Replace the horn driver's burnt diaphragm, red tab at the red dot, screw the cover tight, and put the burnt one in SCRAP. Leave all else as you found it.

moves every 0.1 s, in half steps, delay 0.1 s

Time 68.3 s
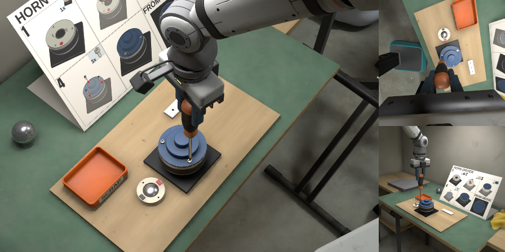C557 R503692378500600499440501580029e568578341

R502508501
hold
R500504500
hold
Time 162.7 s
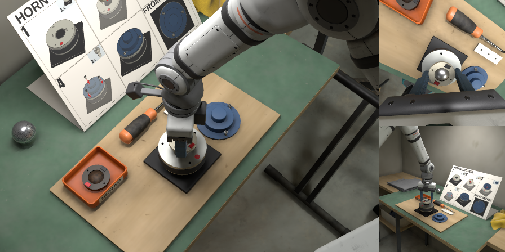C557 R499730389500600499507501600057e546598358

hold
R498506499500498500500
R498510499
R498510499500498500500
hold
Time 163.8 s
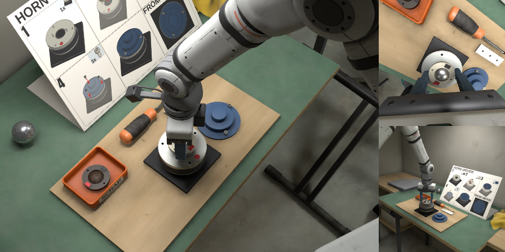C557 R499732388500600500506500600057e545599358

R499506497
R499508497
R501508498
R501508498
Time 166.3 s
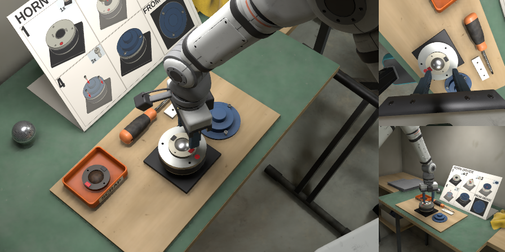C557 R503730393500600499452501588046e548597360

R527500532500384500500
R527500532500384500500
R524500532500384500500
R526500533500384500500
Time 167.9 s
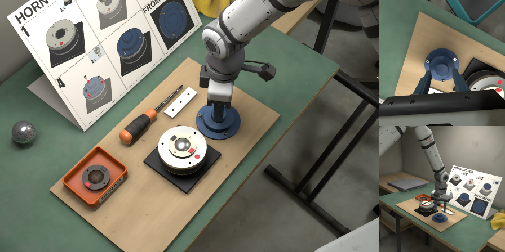C557 R520737411500600501485501401046e555602374

R500510500
R501526498
R501536498
R500534500
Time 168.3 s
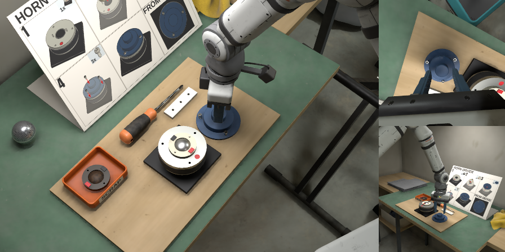C557 R520738411500600501484501401046e554603375

R500520500
hold
hold
R500500500
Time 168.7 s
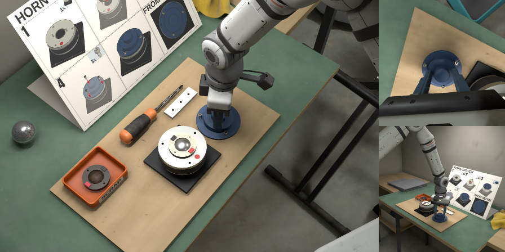C557 R520744411500600501484501401046e552606377

R500500500500500500460
R500500500500500500460
R500500500500500500460
R500500500500500500460
R500500500500500500467
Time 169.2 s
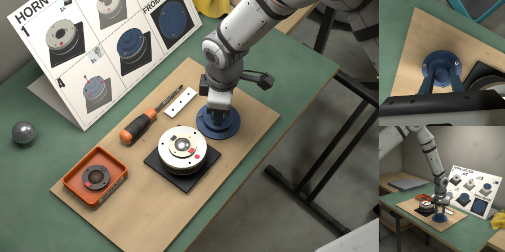C557 R520744411500600501484501401033e552606377

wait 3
R500490500
R498480499
R498464499
R497452493
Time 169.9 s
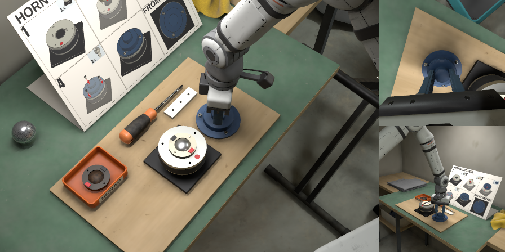C557 R520742411500600501484501401032e553605376

R493432486
R485416476
R474406467
R466410454
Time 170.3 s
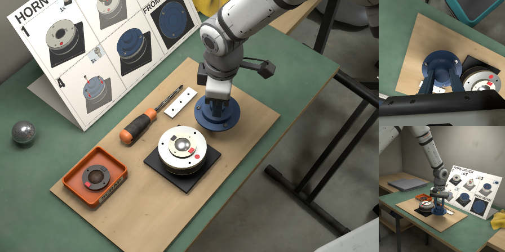C557 R519732409500600501484501401032e556597370

R450438437
R439472425
R437510424
R445530434
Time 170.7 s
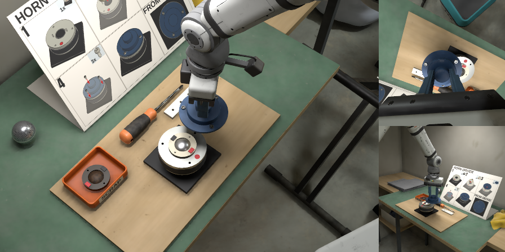C557 R509717397501600501484501401032e557590358

R464544453
R480542473
R491528487
R498510496
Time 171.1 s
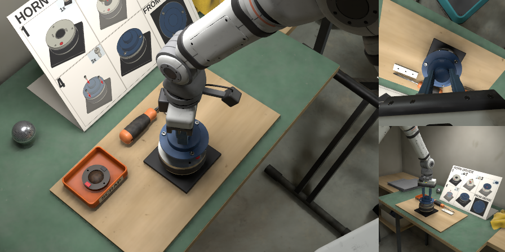C557 R501724387501600501484501401032e549594356

hold
hold
hold
R500502500
R497506501
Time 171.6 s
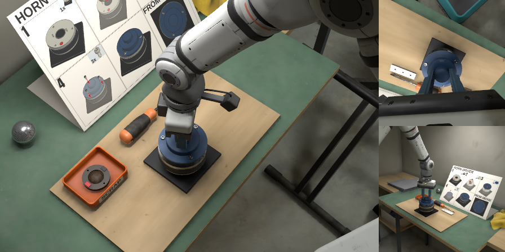C557 R500726386500600501484501401032e548595356

R497508501
R497508501
hold
hold
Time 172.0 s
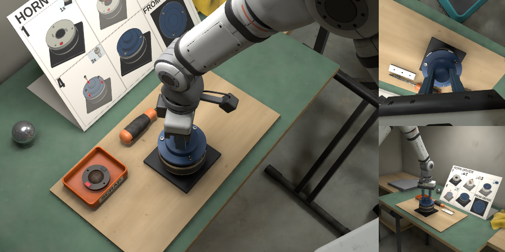C557 R500727386500600501484501401032e547596356

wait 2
R501502498
R501506498
R503508499
R502508501
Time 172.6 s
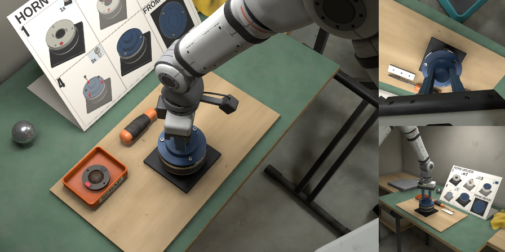C557 R500728386500600501484501401032e547596357

R500506500
R501504498
hold
R500500500
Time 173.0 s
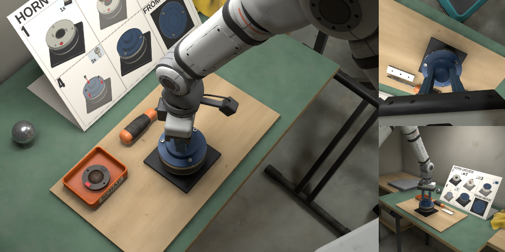C557 R500730386500600501484501401032e546597357

hold
hold
hold
R500500500500500500523
hold
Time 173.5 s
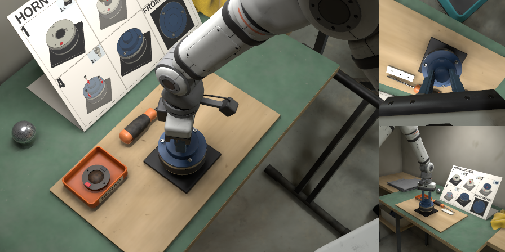C557 R500730386500600501484501401032e546597357

hold
hold
hold
hold
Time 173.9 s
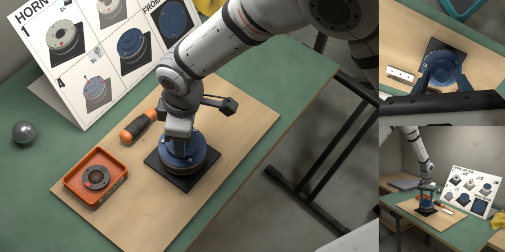C557 R500730386500600501484501401055e546597357

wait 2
R498472499500498500500
R496446500504494498500
R477446509512476489500
R458470521522456476500
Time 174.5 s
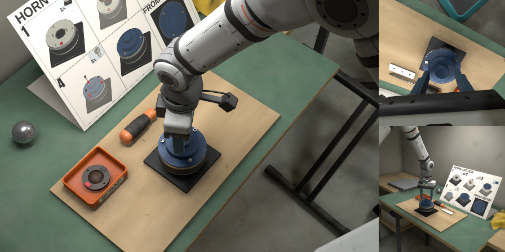C557 R500725386501600501486502401055e548595355

R441492529527442465500
R439496532529438462500
R442496531526440460500
R441498533522442455500
